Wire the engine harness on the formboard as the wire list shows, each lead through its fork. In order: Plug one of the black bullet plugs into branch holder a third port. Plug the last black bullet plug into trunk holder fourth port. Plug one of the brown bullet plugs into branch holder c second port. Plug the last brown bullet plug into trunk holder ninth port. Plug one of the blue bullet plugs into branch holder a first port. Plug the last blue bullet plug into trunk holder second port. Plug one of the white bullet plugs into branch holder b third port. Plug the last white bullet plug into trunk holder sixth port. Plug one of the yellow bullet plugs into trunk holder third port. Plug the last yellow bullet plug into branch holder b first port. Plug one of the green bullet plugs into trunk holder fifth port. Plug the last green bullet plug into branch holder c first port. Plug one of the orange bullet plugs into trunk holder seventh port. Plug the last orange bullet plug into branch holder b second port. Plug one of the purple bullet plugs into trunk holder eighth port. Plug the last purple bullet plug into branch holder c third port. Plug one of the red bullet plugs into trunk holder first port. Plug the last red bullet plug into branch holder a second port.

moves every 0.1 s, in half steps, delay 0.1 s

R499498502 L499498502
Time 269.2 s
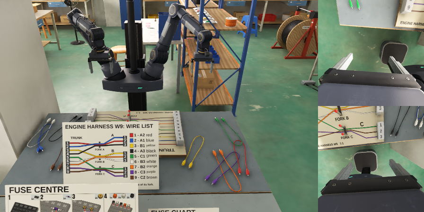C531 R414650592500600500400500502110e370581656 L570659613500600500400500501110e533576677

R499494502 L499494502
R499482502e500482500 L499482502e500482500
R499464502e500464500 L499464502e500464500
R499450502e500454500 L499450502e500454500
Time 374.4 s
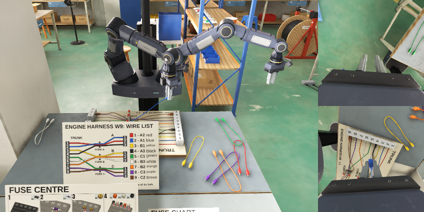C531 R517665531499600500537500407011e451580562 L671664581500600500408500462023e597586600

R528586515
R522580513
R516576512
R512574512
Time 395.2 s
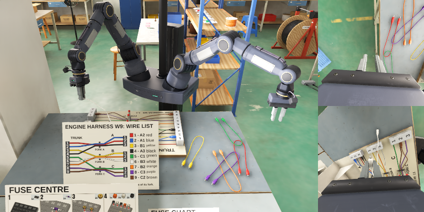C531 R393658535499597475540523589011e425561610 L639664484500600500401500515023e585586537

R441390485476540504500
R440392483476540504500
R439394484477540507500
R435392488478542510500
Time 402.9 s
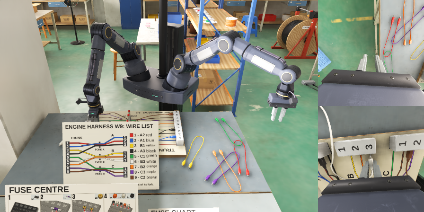C531 R410709540501600501500499600011e423585580 L639664484500600500401500515023e585586537

R480498502
R479498504
R475498503
R472498504
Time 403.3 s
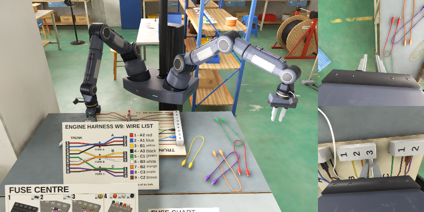C531 R406709540502600501499499600011e420586581 L639664484500600500401500515023e585586538

R477498503
R479498504 L498496503
R484498504
R491498504
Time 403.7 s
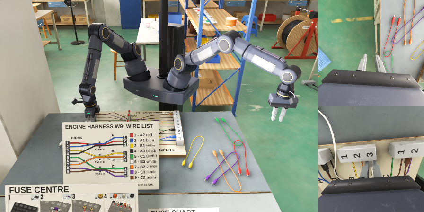C531 R406709540503600501499499600011e420586582 L639664484500600500401500515023e585586538

R493498503
R495498504
R495498504
hold
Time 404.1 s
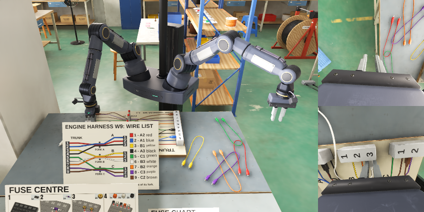C531 R406709540501600500499500600011e421585581 L638664484500600500401500515023e584586538

hold
R499498502500500500500
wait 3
R501498503500500500515
R501498503500500500512
hold
hold
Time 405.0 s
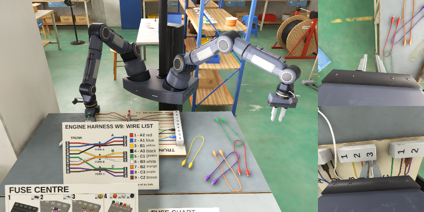C531 R406709540501600501499499600011e421585581 L639664484500600500401500515023e585586538

hold
R499500502
R498490503499500502500
R498466503
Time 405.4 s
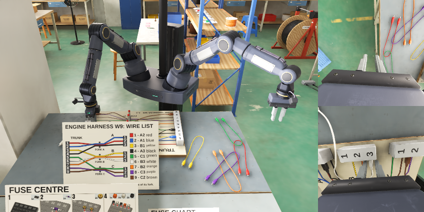C531 R406709540501600501499499600023e421585582 L639664484500600500401500515023e585586538

R497438501499496502500
R491412492500486500500
R479408480500470500500
R462428466500452500500
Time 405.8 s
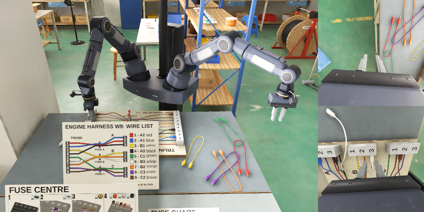C531 R404692538500600500488500599023e422577589 L639664484500600500401500515023e585586538

R447458456500438500500
R440484452500432500500
R437498453500430500500
R441502455500432500500
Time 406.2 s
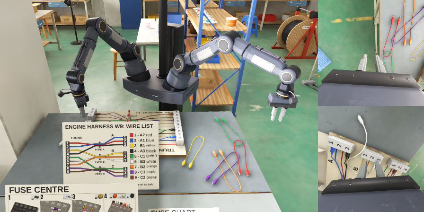C531 R392687528500600500444500583023e414583588 L639664484500600500401500515023e585586537

R441502455500432500500
R438502456500430500500
R442506460498434499500
R444512461497436501500
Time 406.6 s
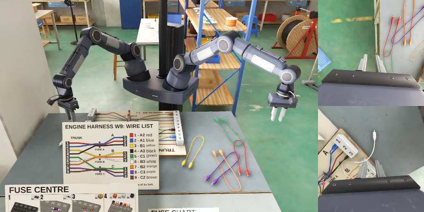C531 R381688519500600501414500552023e408592585 L639664484500600500401500515023e585586537

R452522467499446502500
R470530477499464502500
R484530488500480500500
R495516497
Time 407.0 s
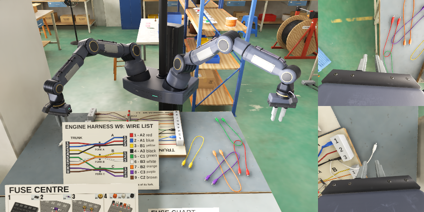C531 R373694512500600501402500519023e404608579 L639664484500600500401500515023e585586538

R499506502
hold
hold
B501498500
B506490503
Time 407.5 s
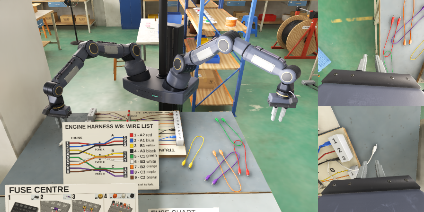C531 R373694512500600501402500519023e403609579 L639664484500600500401500515023e585586538

B512482506
R493500503498500499500 B513480507
R496502502 B508487504
R505496503
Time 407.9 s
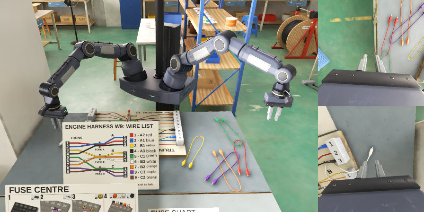C531 R365695510501600500402500517023e396608578 L632663485500600500401500513023e578586539

hold
hold
hold
hold
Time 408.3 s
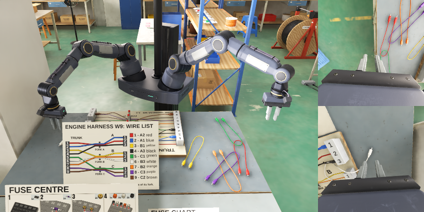C531 R367694510500600500401500517023e396608577 L633664486500600500401500513023e578586539

hold
hold
R497478510503504499500
R491460523505512499500
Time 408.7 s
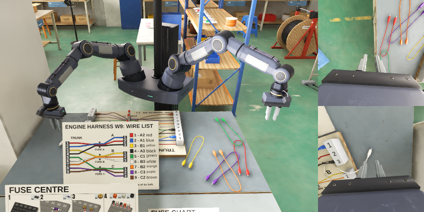C531 R366694510500600500402500518023e396608578 L633664486500600500401500513023e578586539

R480460549511526497500
R472476577518540494500
R466488591522548490500
R465494593523550488500
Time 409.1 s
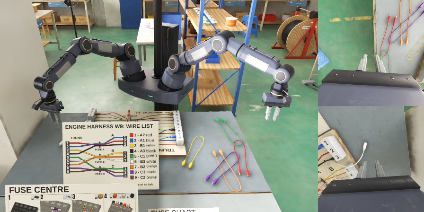C531 R362687521504599510408500539023e393603582 L633664486500600500401500513023e578586539

R464500595524552487500
R468506595522552483500
R470512589519548484500
R473520575514542485500
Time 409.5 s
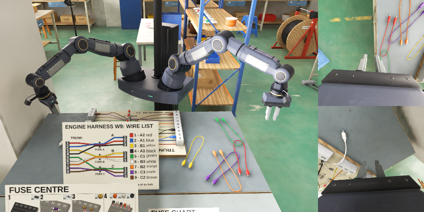C531 R354688541521596521428500570023e386605588 L633664486500600500401500513023e578586538

R482528552509530489500
R492532528504516493500
R499520509502504497500
hold
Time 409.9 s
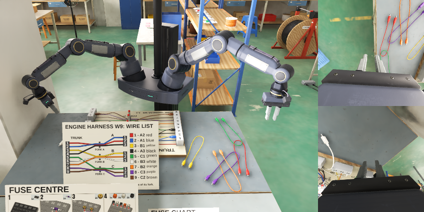C531 R351694550531592522443500582023e382610591 L633664486500600500401500513023e578586538

hold
hold
B501499505
B505498518
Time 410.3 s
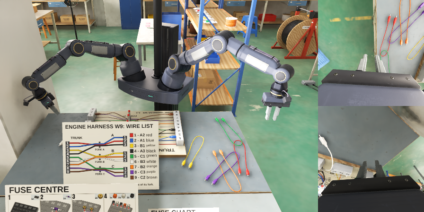C531 R351694549531592522442500582023e382610591 L633664486500600500401500513023e578586538

B509495537
B513493551
B516492560
R498500503 B516493560
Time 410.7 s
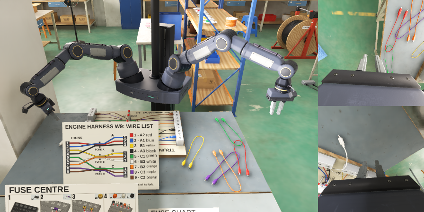C531 R359694527528592526432500573023e383610572 L646664502500600500400500499023e585586547

B514494554
R500498504 B509495538
B505497520
hold
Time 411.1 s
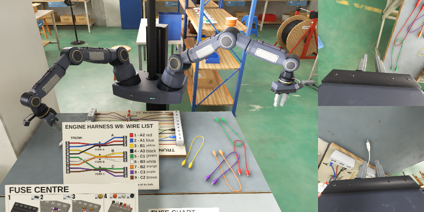C531 R368694509525592530423500564023e387610556 L656664518500600500401500488023e590586556

hold
hold
R500526500500498500500
R500552500500496500500
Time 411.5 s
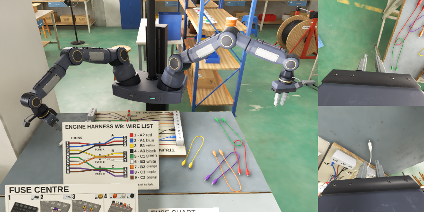C531 R368696509524592529423500564023e387611556 L656664518500600500401500488023e590586556

R499568502500494500500
R496566502
R498560503500498500500
R499550502
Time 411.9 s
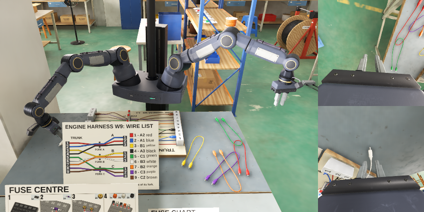C531 R368708509524592530422500562023e387618554 L656664518500600500401500488023e590586555

R501540503
R501530503
R500518504
hold
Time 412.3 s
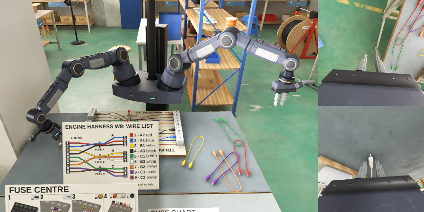C531 R368716509524592531421500562023e387625553 L656664518500600500401500488023e590586555

hold
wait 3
R500498500
hold
hold
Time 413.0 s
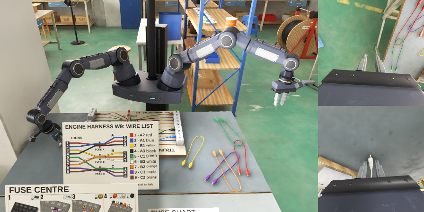C531 R368716508524592531421500562023e387626553 L656664518500600500401500488023e590586556

R501500503
hold
R499498502498500499477
R499498502
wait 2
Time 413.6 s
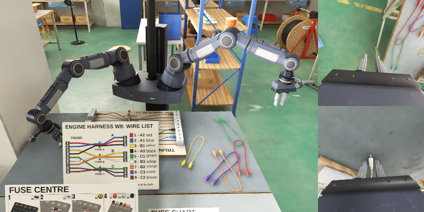C531 R368716508524592530421500562023e387626553 L656664518500600500401500488023e590586555

hold
hold
hold
hold
R496474502
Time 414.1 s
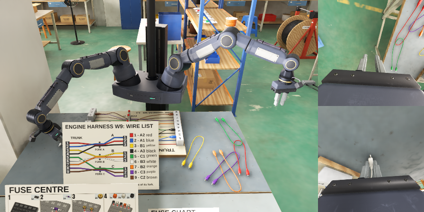C531 R368716508524592530421500562011e387626553 L656664518500600500401500488023e590586555

R496446502499498502500
R498414503498494503500
R500394504496490502500
R500382500492484505500
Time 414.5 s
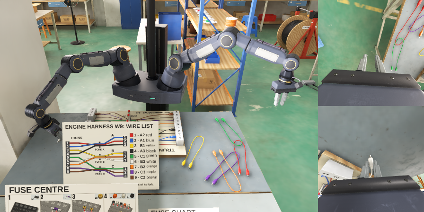C531 R368703509522593529420500559011e387612555 L656664518500600500401500488023e590586556

R499380497489478507500
R498378496486472508500
R494380499483468509500
R496378500479464508500
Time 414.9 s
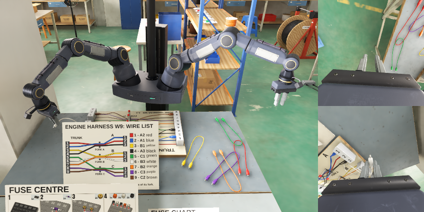C531 R368682508514596525412500547011e390597560 L656664518500600500401500488023e590586556

R498380499479462508500
R502382501480462506500
R508386502479460504500
R531396507480458502500
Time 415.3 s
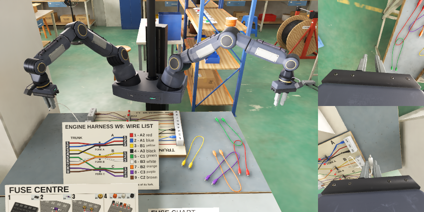C531 R368653507502599510402500519011e395576575 L656664518500600500401500488023e590586555

R560408513483456501500
R586434519491456499500
R605454524496458500500
R614472524500460500500
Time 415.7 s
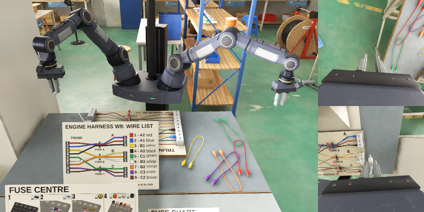C531 R379637509500600500400500490011e399567585 L656664518500600500401500488023e590586555

R614480527500462500500
R616484528501462498500
R617486531501462498500
R615486530501462498500
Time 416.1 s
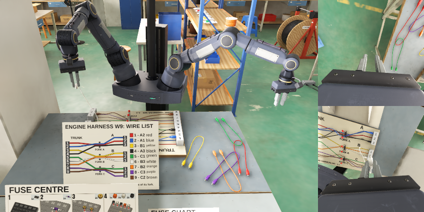C531 R404632514499600499407499463011e405561592 L656664518500600500401500488023e590586555

R615484530500462500500
R614482532500462500500
R617484531501462498500
R615484530501462498500
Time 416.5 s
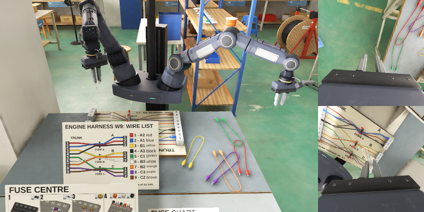C531 R429629520499600500421499438011e409558596 L656664518500600500401500488023e590586555

R616486528501462498500
R614490524498464499500
R617498519498464499500
R616508509500464500500
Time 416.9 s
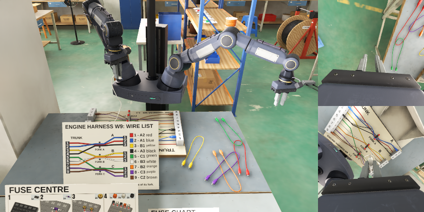C531 R453627526500600500441499419011e415557594 L656664518500600500401500488023e590586555

R617518496501466498500
R619528485501468498500
R616538479498470499500
R611548478498474499500
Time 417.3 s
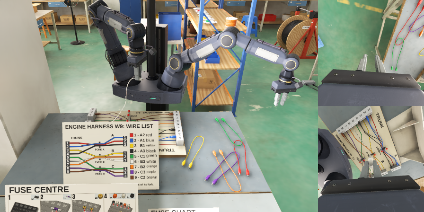C531 R481631525500600500466500406011e429562578 L656664518500600500401500488023e590586555

R607556478498480499500
R594568480498488499500
R589580481
R578584484
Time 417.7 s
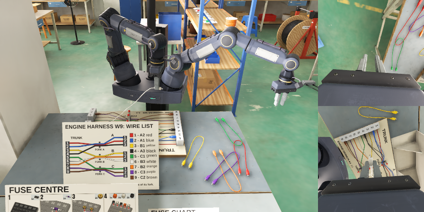C531 R503645520499600500478500402011e445571566 L657664518500600500401500488023e590586556

R570586484
R562588486
R549586488
R540584492e542556469
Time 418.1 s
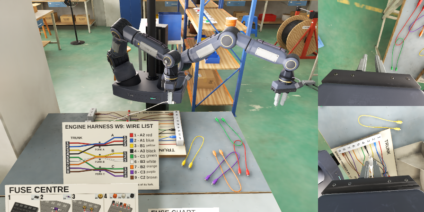C531 R518663516499600500478500402011e458581559 L657664518500600500401500488023e590586556

R538584495
R532580498
R523574500
R516572500
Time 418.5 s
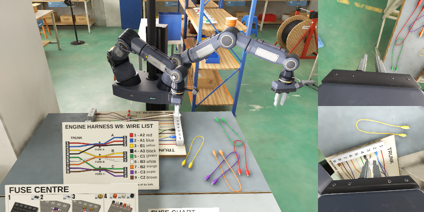C531 R526681515499600500478500402011e466592554 L656664518500600500401500488023e590586556

R512566500
R509564501
R505560503
R495546516500496500500
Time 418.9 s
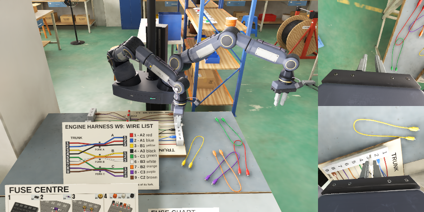C531 R528695515500600500478500402011e470600552 L656664518500600500401500488023e590586556

R486530531501492498500
R476512548499488497500
R467502559500486500500
R463498564499486502500
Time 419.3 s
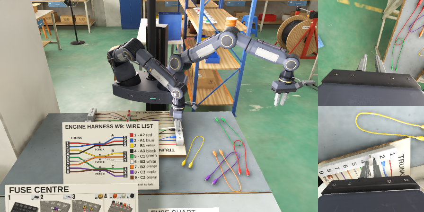C531 R525701522501600499484500401011e467596553 L656664518500600500401500488023e590586556

R463498564500486500500
R464498563500484500500
R467502559502486501500
R474512550502488501500
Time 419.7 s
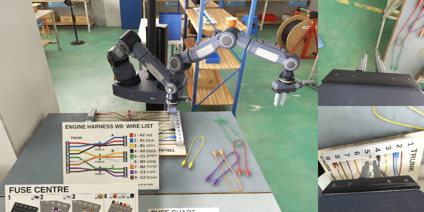C531 R518701535501600499495499400011e463588556 L656664518500600500401500488023e590586556

R481522535500492500500
R491530518500496500500
R499532506
R502522501
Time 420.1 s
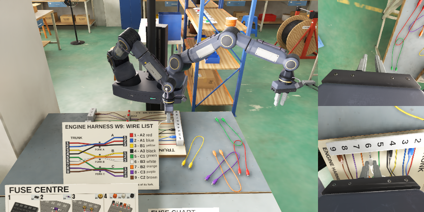C531 R515707541500600500500500400011e464590555 L656664518500600500401500488023e590586556

hold
hold
hold
hold
R503502502
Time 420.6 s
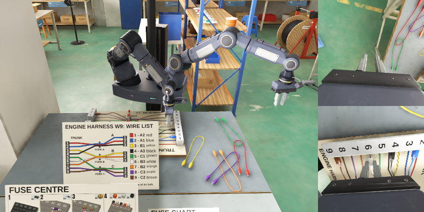C531 R515709541500600500500500400011e465591555 L656664518500600500401500488023e590586556

R509506505
R511506504
R514502504
R515498502
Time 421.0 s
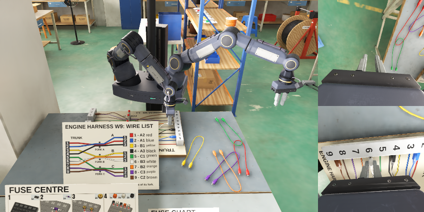C531 R517710541499600500500500400011e467592555 L656664518500600500401500488023e590586556

R522498502
R528498503
R536498503
hold
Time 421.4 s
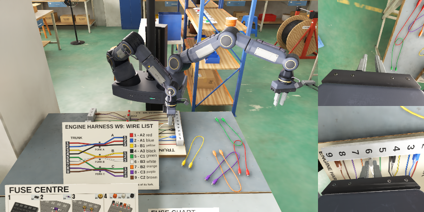C531 R517710541497600500500500400012e468593555 L656664518500600500401500488023e590586555

hold
R513496501
R509496501
R504496500
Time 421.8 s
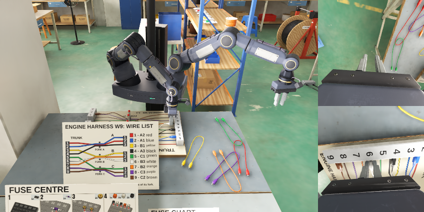C531 R519710541498600500500500400011e469593555 L656664518500600500401500488023e590586555

R502496501
hold
hold
hold
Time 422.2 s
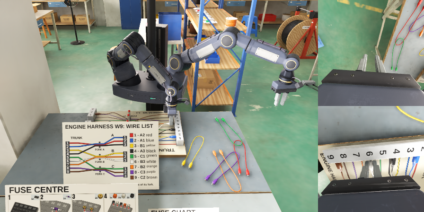C531 R519710541499600500500500400011e468593555 L657664518500600500401500488023e590586556

R500496500
R497496501
R497494501500500493500
R496494502500500488500
R498494503
